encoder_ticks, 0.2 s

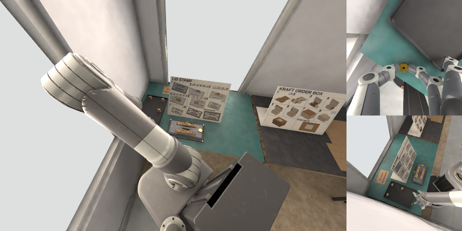R joints -30 38 -37 128 41 34 51, 473 -28 34, 0 0 -100, -29 -96 -1, 19, tips 0 -23 175, 30 102 173, 0 19 177, -30 104 172. Torso joints 768. Base. Head -42 54. Camera -5 107 828, 43 -40 -81, -68 -74 0
1712,2481,1622,3502,2518,2439,2623,19,0,-23,175,30,102,173,0,19,177,-30,104,172,768,0,0,2048,1565,2663

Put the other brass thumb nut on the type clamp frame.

1668,2446,1569,3505,2447,2481,2658,4,0,-11,171,30,99,175,0,-1,169,-30,100,175,768,0,0,2048,1565,2663
